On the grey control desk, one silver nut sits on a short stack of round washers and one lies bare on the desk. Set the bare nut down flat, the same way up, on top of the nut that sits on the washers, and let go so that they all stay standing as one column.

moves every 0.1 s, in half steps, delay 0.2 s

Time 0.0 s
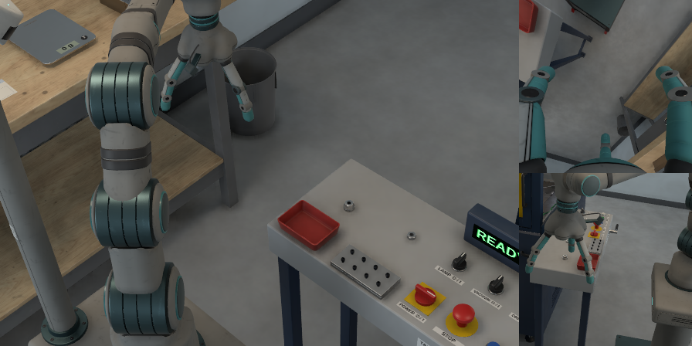C544 R455790609500600500430500572184t500394679i591553679m409553679e431706506

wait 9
R501500498t500501500i499500500m501500500
R508500493500498500500t500512500i490494500m510494500
R518500487
R533500478500498500500t500510499i491495499m509495499
R546502468500496500500t500507499i491495499m509495499
R563504456500494500500t500506500i490495500m510495500
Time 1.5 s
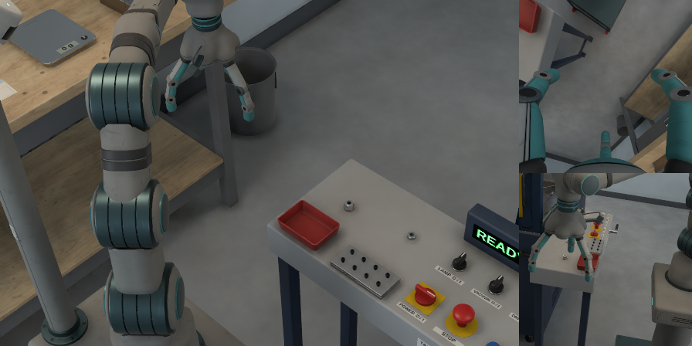C544 R458790607500600500429500571168t500406679i581547679m419547679e432706504

R574504449t500506500i490494500m510494500
R578504444500496500500t500506500i489494500m511494500
R580506441498494499500t500507500i490494500m510494500
R583506441498494499500t500508500i490494500m510494500
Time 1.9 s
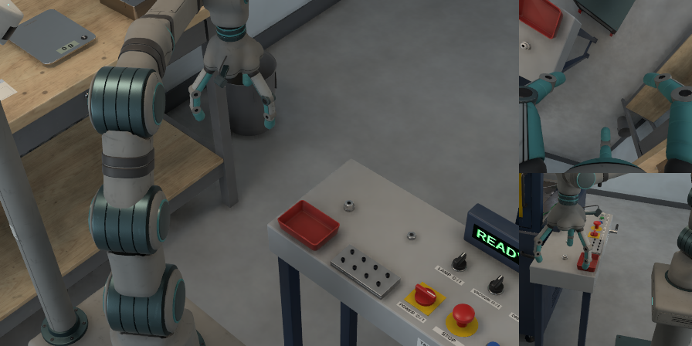C544 R473791597499600500427499568144t500415679i569540679m431540679e435704497

R582508443500494497500t500509500i490494500m510494500
R582508443500494497500t500509500i490494500m510494500
R582508443498494499500t500509500i490494500m510494500
R583510444498494499500t500509500i490494500m510494500
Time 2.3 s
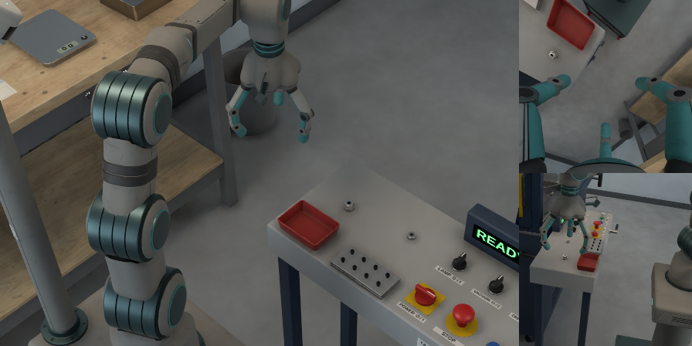C544 R491793584499600501424499564118t500425679i557533679m443533679e437703493

R582512443498494499500t500509500i490494500m510494500
R582512443498494499500t500512500i490494498m510494498
R582512443500494497500t500512500i489494493m511494493
R582514443500494497500t500512500i496498500m504498500
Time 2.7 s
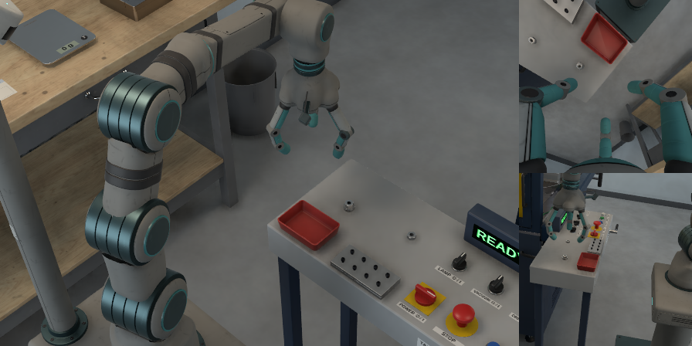C544 R509795570499600500420499561091t500437679i545526679m455526679e441704492

R581514444t500512498i496498495m504498495
R581516444498496499500t500512492
R581516444498494499500t500505499i491495495m509495495
R577516446498494499500t500502497i500500499m500500499
